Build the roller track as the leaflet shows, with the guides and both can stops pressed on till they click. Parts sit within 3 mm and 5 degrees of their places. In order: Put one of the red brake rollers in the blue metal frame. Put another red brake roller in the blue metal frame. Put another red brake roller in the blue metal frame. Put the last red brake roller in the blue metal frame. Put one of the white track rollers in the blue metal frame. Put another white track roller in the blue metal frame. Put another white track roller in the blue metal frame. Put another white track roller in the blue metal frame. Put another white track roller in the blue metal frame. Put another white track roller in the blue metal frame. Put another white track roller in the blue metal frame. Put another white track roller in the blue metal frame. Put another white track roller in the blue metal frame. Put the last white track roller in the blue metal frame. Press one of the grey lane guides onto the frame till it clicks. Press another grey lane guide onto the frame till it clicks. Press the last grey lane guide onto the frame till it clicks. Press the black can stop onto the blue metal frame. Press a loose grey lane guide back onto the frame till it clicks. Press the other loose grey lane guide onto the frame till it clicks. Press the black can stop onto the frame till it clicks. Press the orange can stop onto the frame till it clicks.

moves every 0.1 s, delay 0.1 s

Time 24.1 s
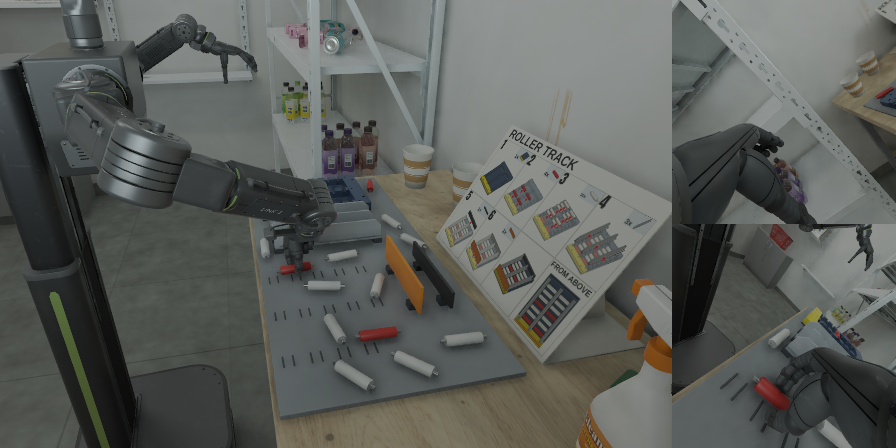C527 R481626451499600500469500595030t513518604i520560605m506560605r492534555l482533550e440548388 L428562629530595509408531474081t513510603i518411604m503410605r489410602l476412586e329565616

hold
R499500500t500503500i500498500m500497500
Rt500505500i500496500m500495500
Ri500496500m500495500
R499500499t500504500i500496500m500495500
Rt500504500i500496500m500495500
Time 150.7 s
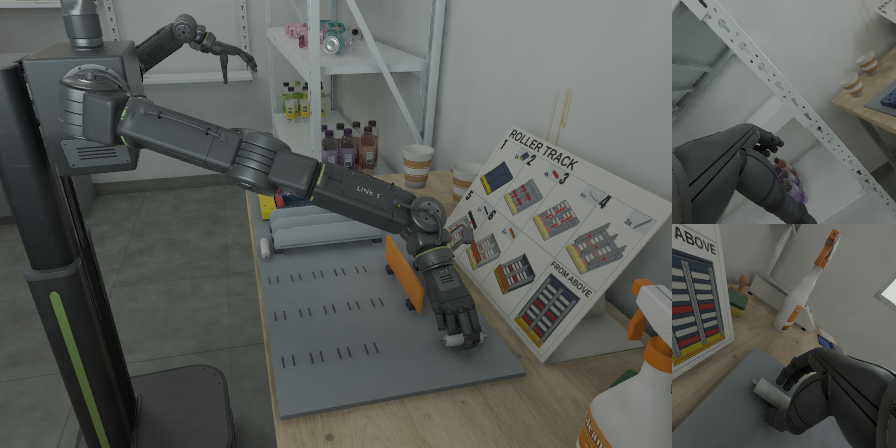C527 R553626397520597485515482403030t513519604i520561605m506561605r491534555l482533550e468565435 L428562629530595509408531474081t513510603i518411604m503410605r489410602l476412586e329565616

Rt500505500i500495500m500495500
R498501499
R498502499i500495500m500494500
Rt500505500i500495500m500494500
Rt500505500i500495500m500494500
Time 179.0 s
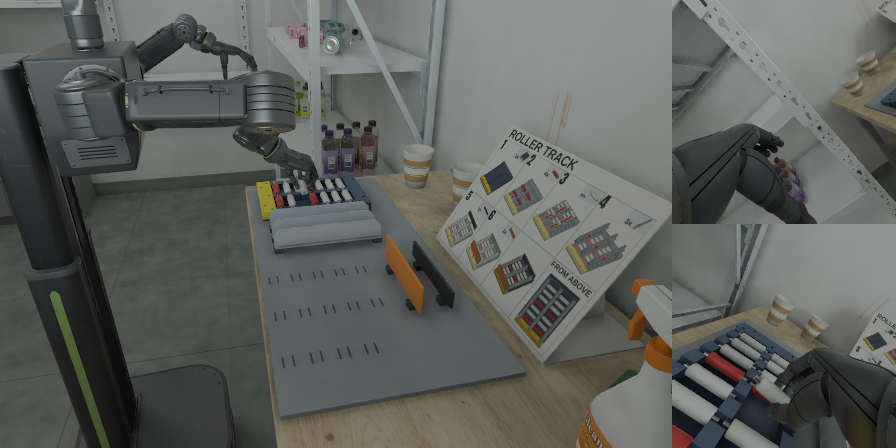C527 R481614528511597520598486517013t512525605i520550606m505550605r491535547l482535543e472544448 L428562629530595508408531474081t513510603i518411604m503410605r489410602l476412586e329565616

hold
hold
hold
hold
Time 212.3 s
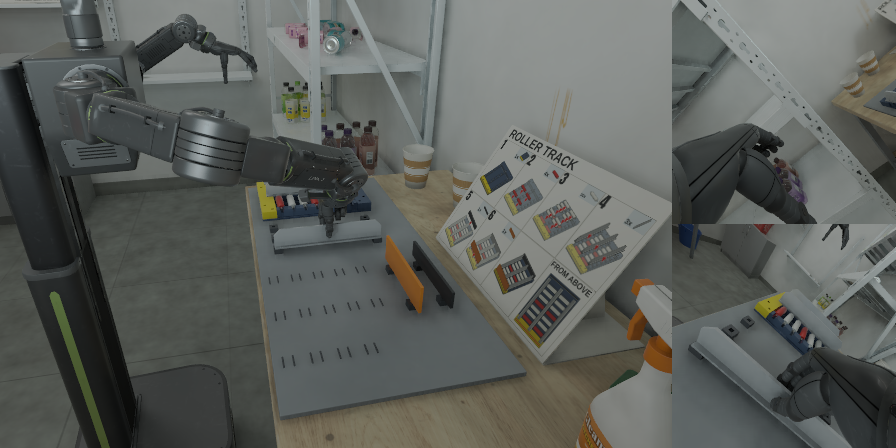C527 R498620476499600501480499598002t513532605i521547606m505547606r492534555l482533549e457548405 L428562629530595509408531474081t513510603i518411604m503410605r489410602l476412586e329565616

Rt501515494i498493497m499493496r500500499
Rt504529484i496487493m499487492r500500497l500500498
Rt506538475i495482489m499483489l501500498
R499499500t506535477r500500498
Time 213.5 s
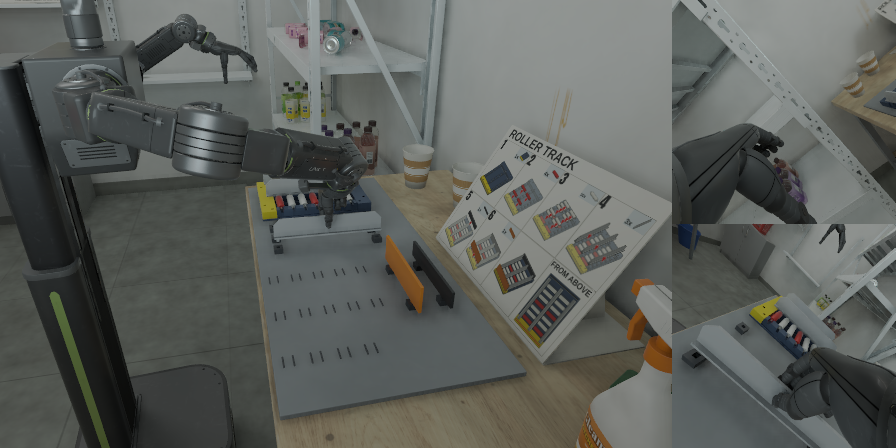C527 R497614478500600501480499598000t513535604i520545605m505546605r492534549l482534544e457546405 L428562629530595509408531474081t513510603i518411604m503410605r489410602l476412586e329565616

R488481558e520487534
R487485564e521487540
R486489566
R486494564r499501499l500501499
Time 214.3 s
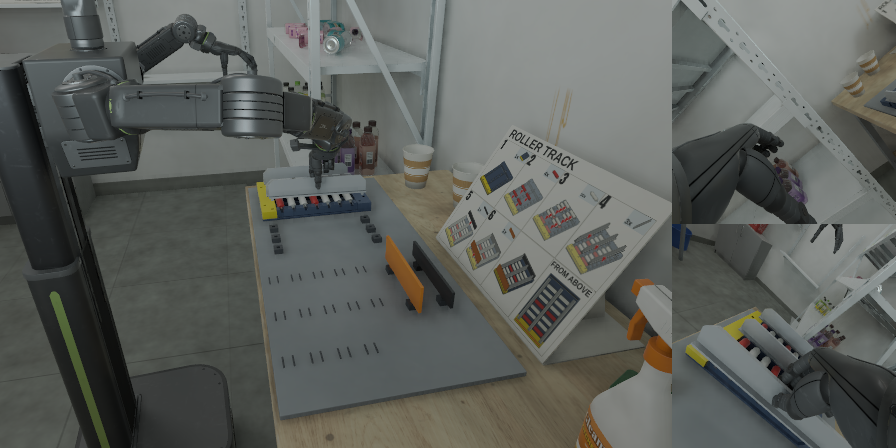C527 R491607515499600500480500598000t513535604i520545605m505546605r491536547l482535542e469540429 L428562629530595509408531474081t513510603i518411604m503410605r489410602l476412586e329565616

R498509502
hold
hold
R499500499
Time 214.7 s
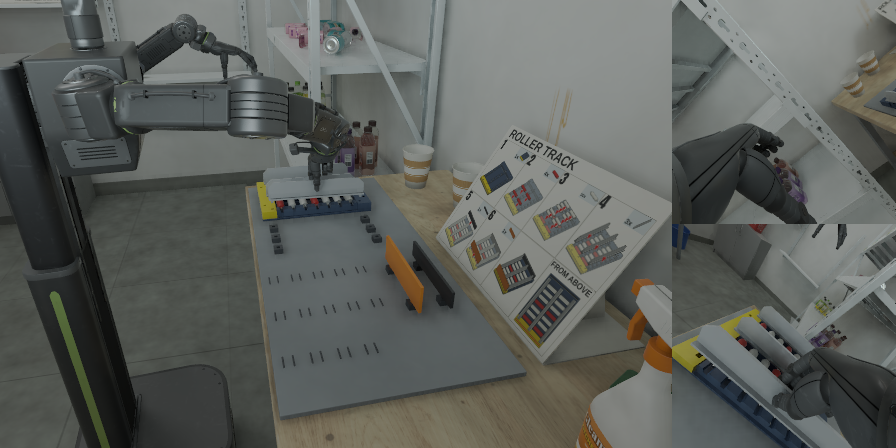C527 R490611518499600500480500598000t513535604i520545605m505546605r491536547l482536542e470541432 L428562629530595509408531474081t513510603i518411604m503410605r489410602l476412586e329565616

hold
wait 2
R499501498503500500500
R499503498506499500500
R500504497506500500500
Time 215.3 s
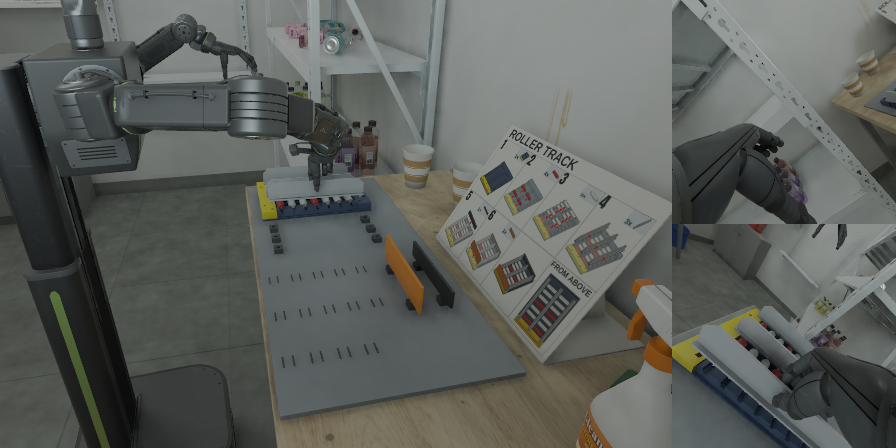C527 R490611518500600501480499598000t513535604i520545605m505546605r491536547l482536542e470542432 L428562629530595508408531474081t513510603i518411604m503410605r489410602l476412586e329565616

R500505498504500500500
R500505499
R499506499
R499505499
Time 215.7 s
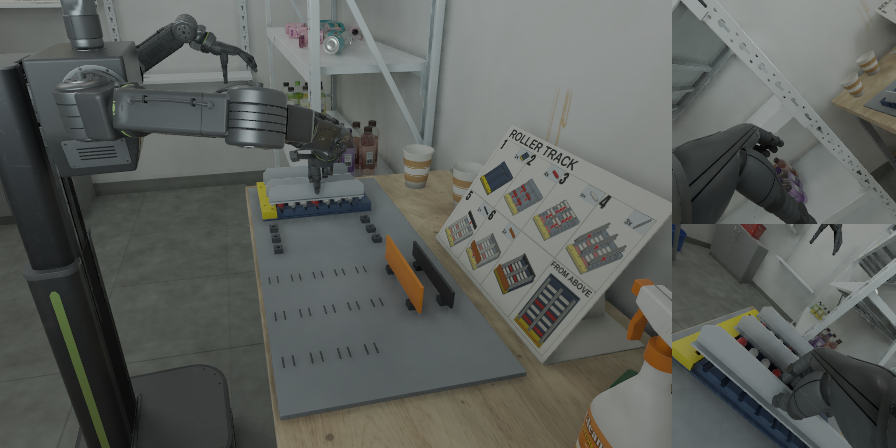C527 R490613518499600506480494598000t513535604i520545605m505546605r491536547l482536542e469545430 L428562629530595509408531474081t513510603i518411604m503410605r489410602l476412586e329565616

R499504499
R499504499
R499504499
R499504498
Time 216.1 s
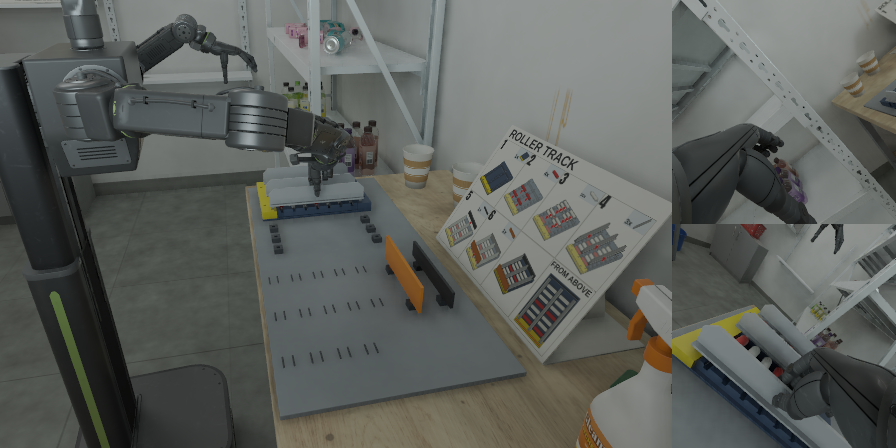C527 R490615518500600506480494598000t513535604i520545605m505546605r491536547l482536542e469546430 L428562629530595509408531474081t513510603i518411604m503410605r489410602l476412586e329565616

R500504498
hold
hold
hold
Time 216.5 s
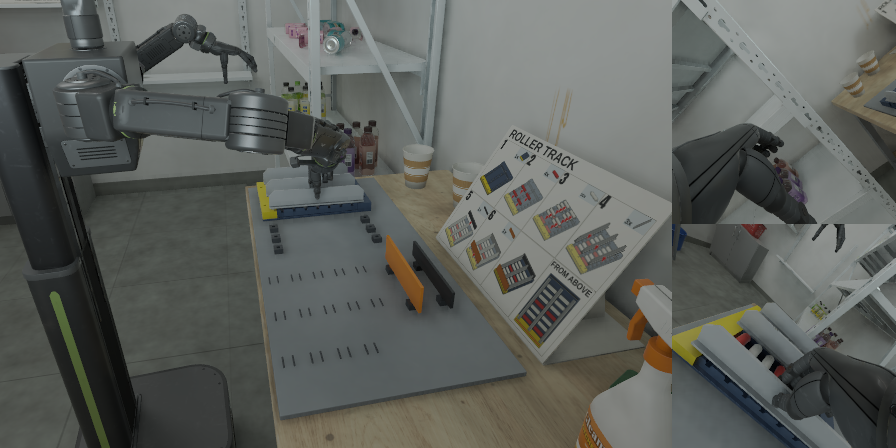C527 R490616518499600506480494598000t513535604i520545605m505546605r491536547l482536542e469547430 L428562629530595508408531474081t513510603i518411604m503410605r489410602l476412586e329565616

R499503499
R499506499t505533479r500501500
R499507499
R499508499
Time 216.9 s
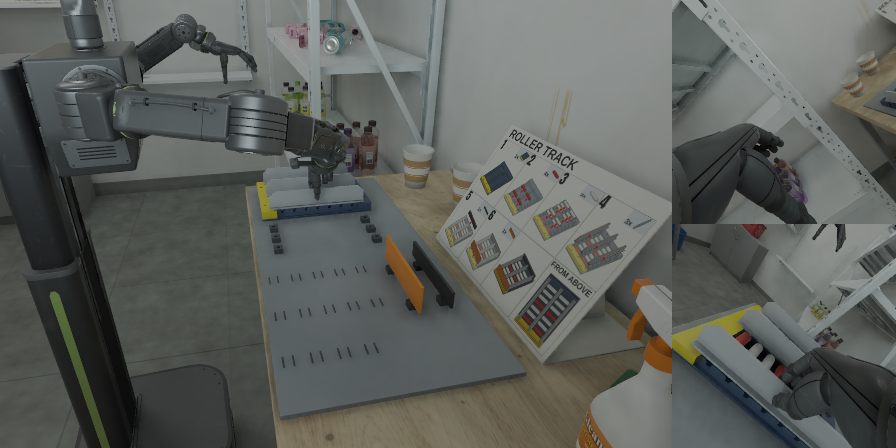C527 R490617518500600506480494598000t513535604i520545605m505546605r491536547l482536542e469547430 L428562629530595509408531474081t513510603i518411604m503410605r489410602l476412586e329565616

R500509499
R500509499
hold
R500508499t506535478
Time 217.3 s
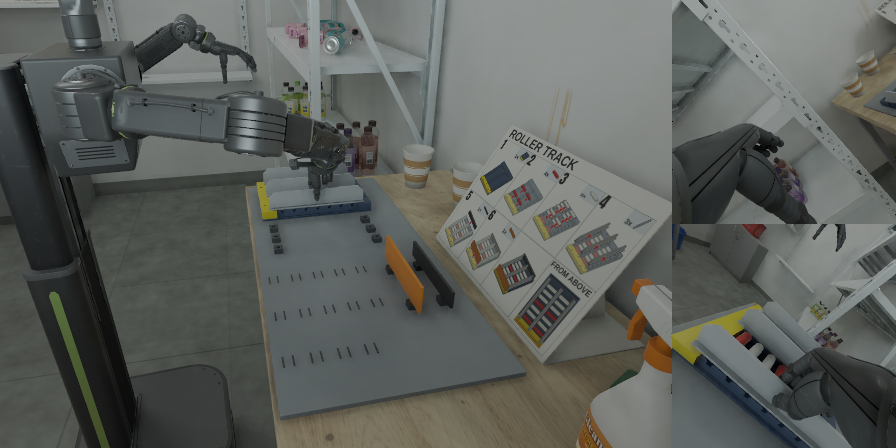C527 R490617518500600507480493598000t513535604i520545605m505545604r491536547l482536542e469548430 L428562629530595509408531474081t513510603i518411604m503410605r489410602l476412586e329565616

R500506499
R500504499
R500503499
hold
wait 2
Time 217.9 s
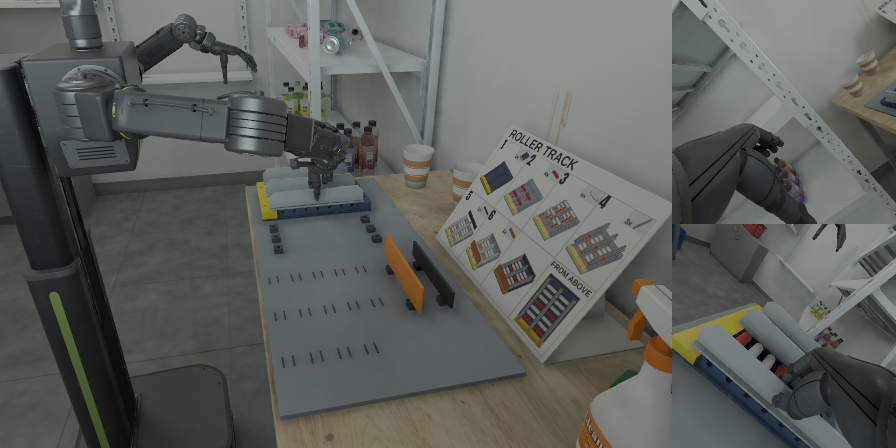C527 R490617518500600506480494598000t513535604i520545605m505545604r491536547l482536542e469548430 L428562629530595509408531474081t513510603i518411604m503410605r489410602l476412586e329565616

Rt504529484i496485493m499486493r500500499
Rt502521490i497489495m499490495
R499503499t501515494i497493497m500493497
R499502499t500512496i496495498m500495498
R500500499t501509497i499496499m500496499
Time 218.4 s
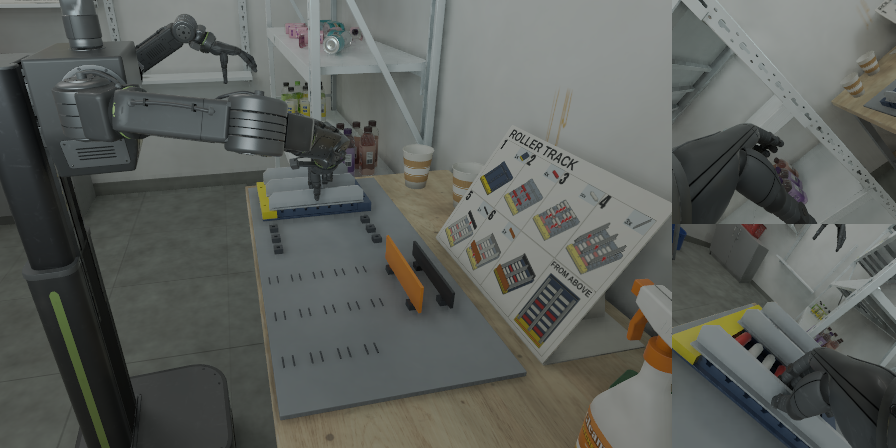C527 R490617518500600506480494598000t513534604i520546605m505546605r491536546l482536542e469548430 L428562629530595509408531474081t513510603i518411604m503410605r489410602l476412586e329565616

R500499499t500507498i499497499m500497499r500500501
R500498499t500506498l501499501
R500497499t500505498i499497499m500497499r500499502l501499502
Rt500504498i499498499m500498499r500499503l501499503e500496500
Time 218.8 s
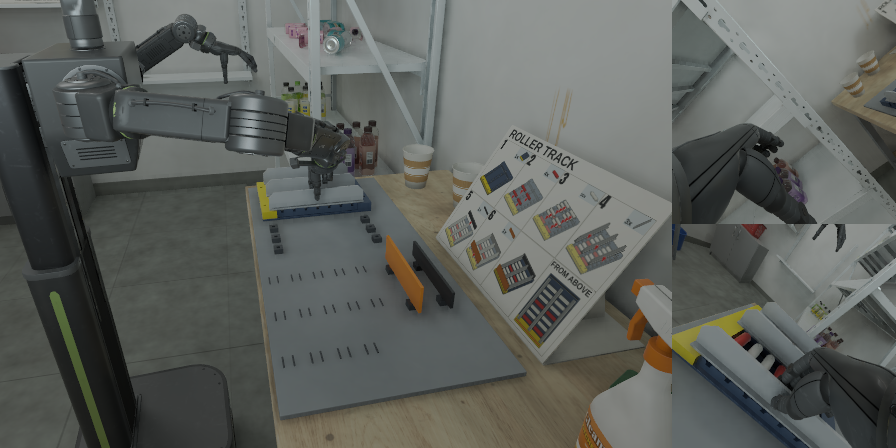C527 R490616518499600506480494598000t513533605i520546606m506546605r491536548l482535543e469548430 L428562629530595508408531474081t513510603i518411604m503410605r489410602l476412586e329565616

Rt500504499
Ri500498499r500499502l500499502
Rt499503499r500499502l500499502
Ri500499500
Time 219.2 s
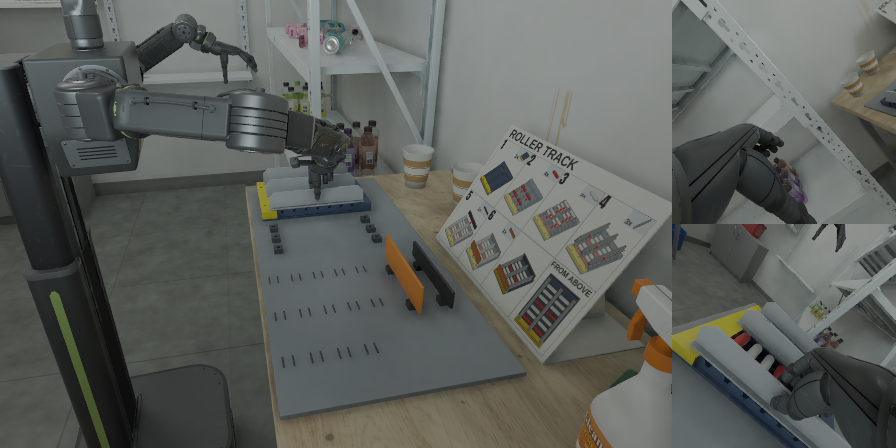C527 R490616518500600506480494598001t513533605i520547605m506547606r492534551l482533547e469547430 L428562629530595509408531474081t513510603i518411604m503410605r489410602l476412586e329565616

Rr500500502
Rl500500501
hold
Rt500501500m500499500
Rt501500500i501500500m500499500r500500499l500500499
Rt500499500i500501500m500501500
Rt500498500i500502500m500502500
R499493498t500498500i499503500m500503500
R499484498t500496500i500504500m500504500r500500501l500500501
R502469496500502500500t500492500i500508500m500508500r500500502
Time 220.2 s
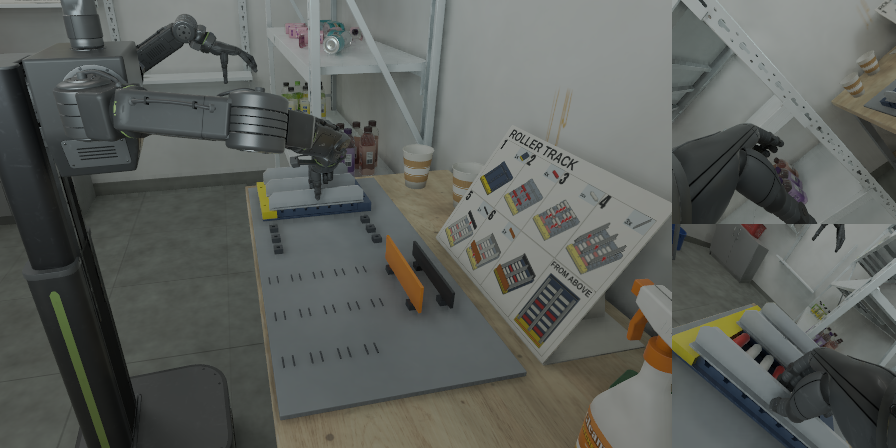C527 R490615518500600506480494598007t513530605i520549606m506549606r492534552l482533547e469546430 L428562629530595509408531474081t513510603i518411604m503410605r489410602l476412586e329565616

R506455490500505500500t500492500i500508500m499508500e495474487
R516451476500514500500i500505500r500500502l501500501e490468476
R529459456499525500500l501500501e484469465
R540472439499535501500l500500501e479474458
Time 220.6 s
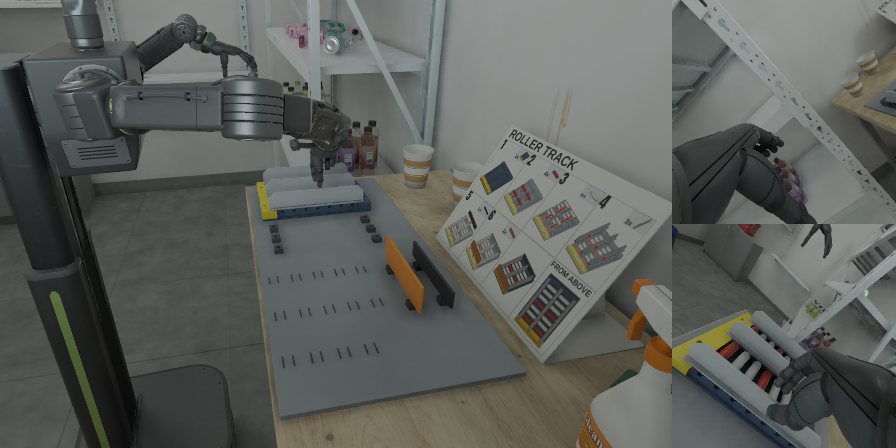C527 R492604516500600506485494599022t513523605i520557606m505557606r492534554l482533548e468539426 L428562629530595508408531474081t513510603i518411604m503410605r489410602l476412586e329565616

R547482429499541501500r500500501l500500501
R550489425499543501500l500500501
R553494424498543501500
R553498424498543501500e482504471
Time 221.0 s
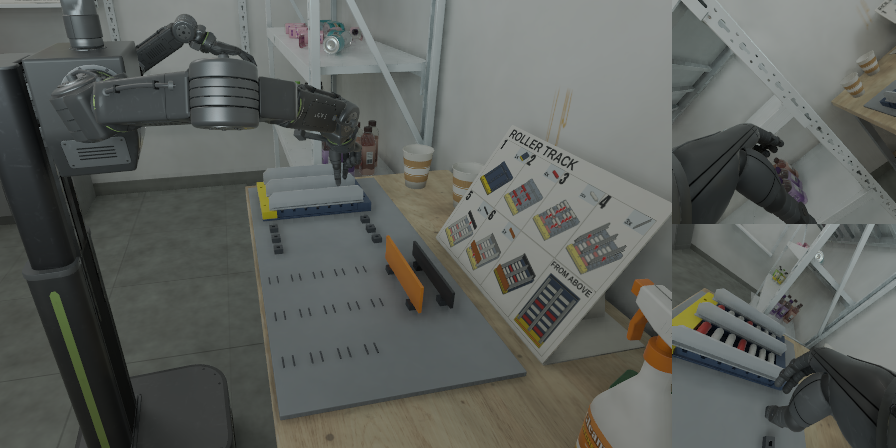C527 R508596492501600505532495595023t513522605i520557606m505558606r492534555l482533549e459531410 L428562629530595509408531474081t513510603i518411604m503410605r489410602l476412586e329565616

R553501424498544501500e485508476
R553505423498544500500m500499499e489514481
R554508423498543500500e494512489
R553513423498542501500e499509497
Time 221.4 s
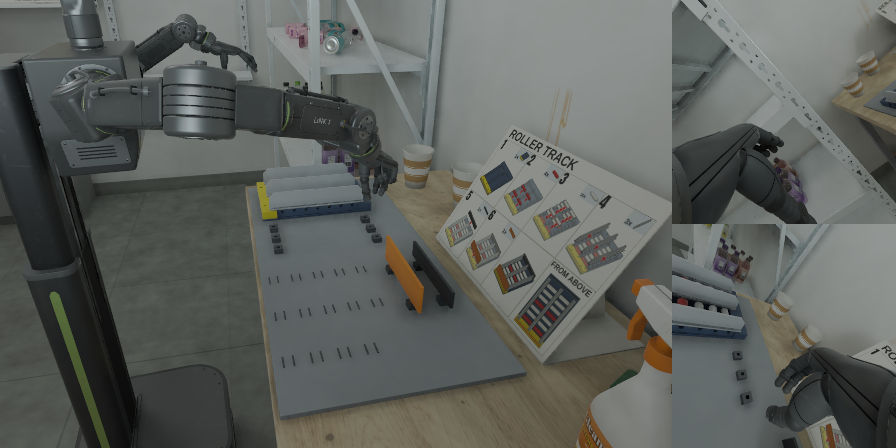C527 R523596471501600503568497573023t513522605i520557606m505558606r492534555l482533550e455534404 L428562629530595508408531474081t513510603i518411604m503410605r489410602l476412586e329565616

R553517423499540501500e504508504
R548524429499535500500e509509510
R542530439498528500500e512514515
R531533454498519499500
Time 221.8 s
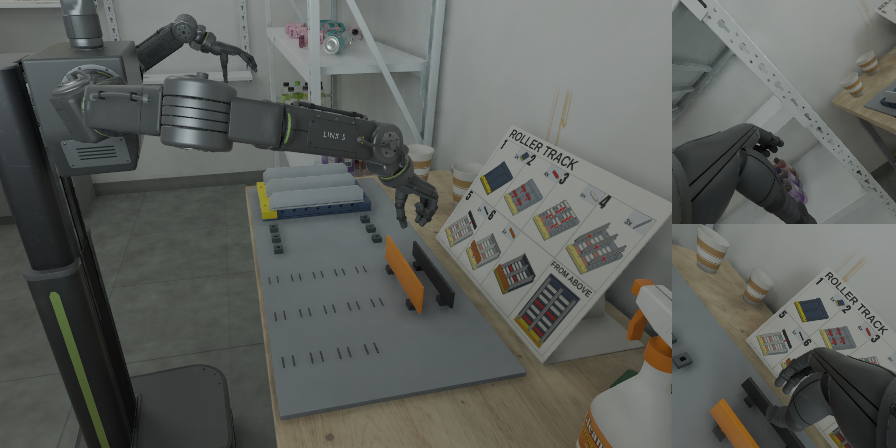C527 R540601447500600502593499537023t513522605i520557606m505557605r492534555l482533550e455537403 L428562629530595509408531474081t513510603i518411604m503410605r489410602l476412586e329565616

R519531472499511499500
R509524486499505499500
hold
hold
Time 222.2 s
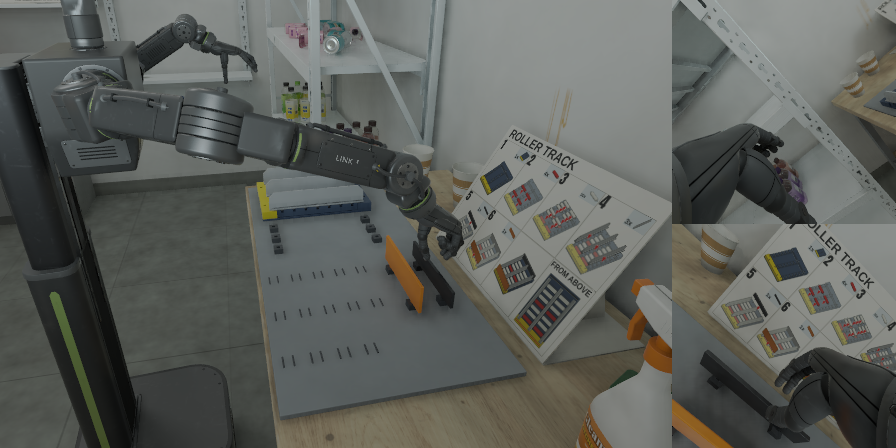C527 R548611435500600501598500521023t513522605i520557606m505557605r492534555l482533550e459542407 L428562629530595509408531474081t513510603i518411604m503410605r489410602l476412586e329565616

hold
hold
hold
R499507500
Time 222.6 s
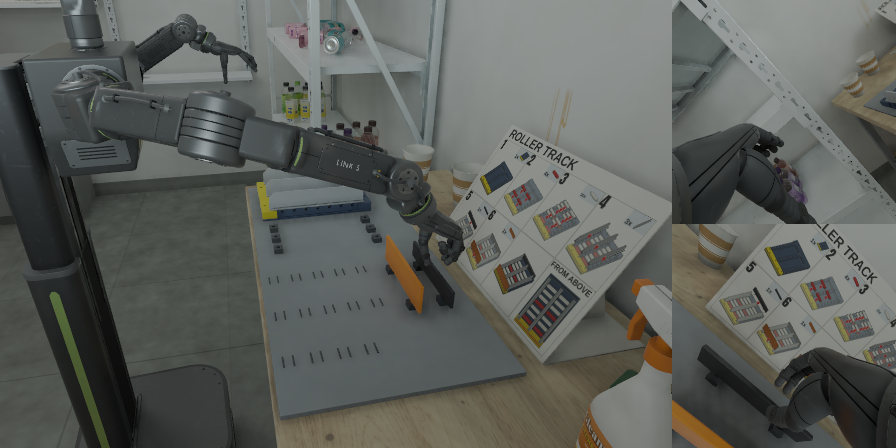C527 R548613435500600500598499520023t513522605i520557606m505557605r492534555l482533550e459543408 L428562629530595509408531474081t513510603i518411604m503410605r489410602l476412586e329565616

R498513500
R498519500
R499520500
R499517500
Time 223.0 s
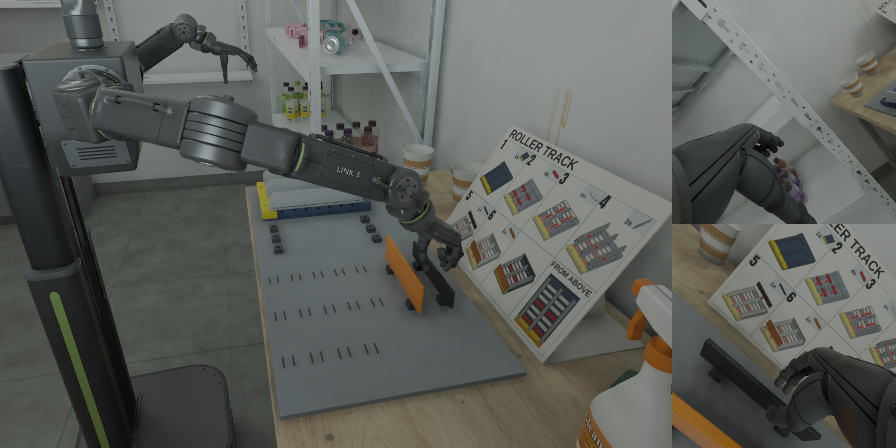C527 R548617435500600500598500520023t513522605i520557606m505557605r492534555l482533550e459545408 L428562629530595509408531474081t513510603i518411604m503410605r489410602l476412586e329565616

R499513500
hold
hold
hold
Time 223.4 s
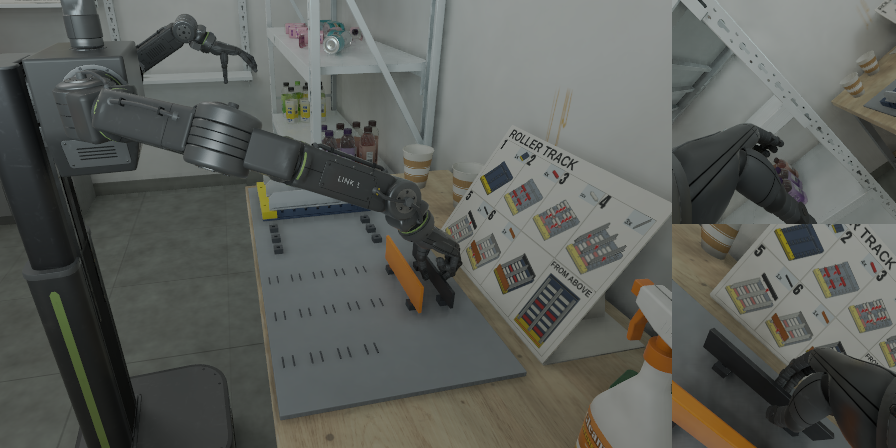C527 R548621435500600500598500520023t513522605i520557606m505557605r492534555l482533550e460547410 L428562629530595509408531474081t513510603i518411604m503410605r489410602l476412586e329565616

hold
R499500500t500503499i500495499m500498500
Rt500506499i500493499m500495500
R499500500t499505500i500494500
Ri500496500m500495500
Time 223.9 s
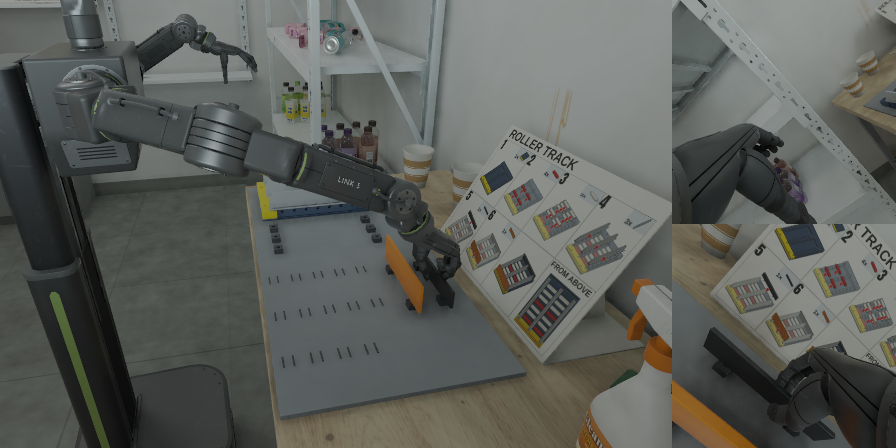C527 R548621435500600500598499520013t513526604i520551605m505553605r492534555l482533550e460547410 L428562629530595509408531474081t513510603i518411604m503410605r489410602l476412586e329565616

Rt500503500i500495500m500495500
Rt500504500i500495500m500495500
Rt500504500i500495500m500495500
Rt500504500i500495500m500495500
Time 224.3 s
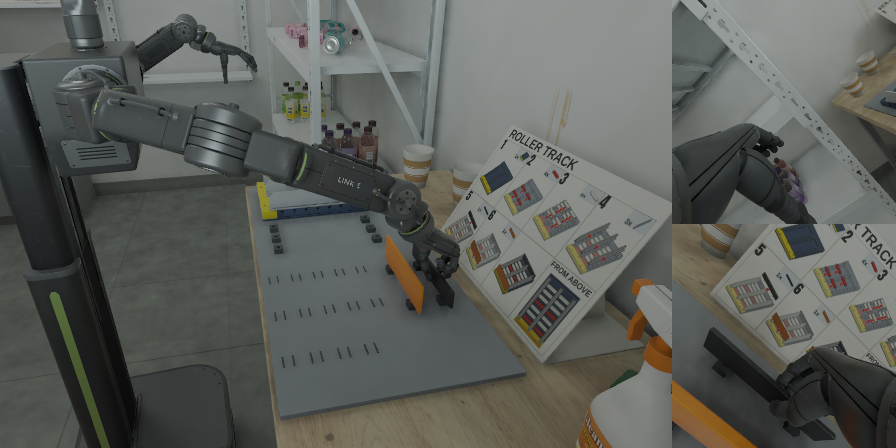C527 R548621435500600500598499520005t513529604i520547606m505548605r492534555l482533550e460547410 L428562629530595509408531474081t513510603i518411604m503410605r489410602l476412586e329565616

Rt500499500i499499500m500495500
Rt501508497i498496498m500497498
Rt503523490i497489495m499492494r500500498l501500499
Rt505535480i496483491m499486490l501500498
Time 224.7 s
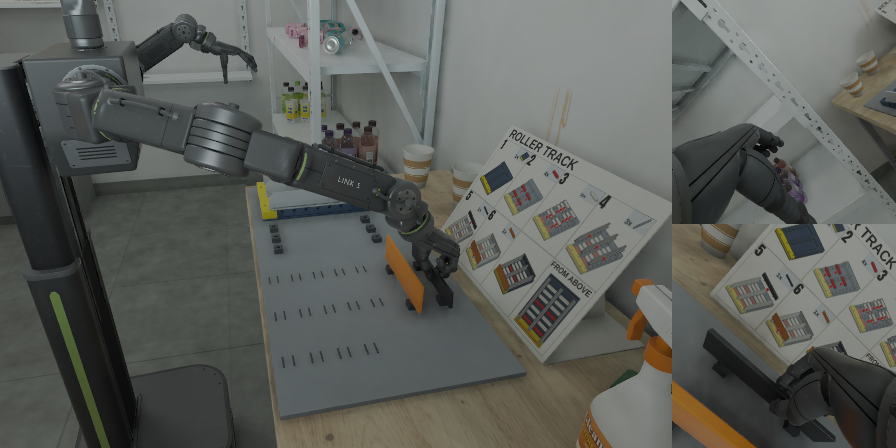C527 R548621435500600500598500520002t513530604i520545605m505545605r492534555l482533550e460547410 L428562629530595509408531474081t513510603i518411604m503410605r489410602l476412586e329565616

Rt505536478i496482490m499484489r500500497
Rt505535479m499484490l500500498
Rt505534480i495481490r500500498l500500498
Rr500500498
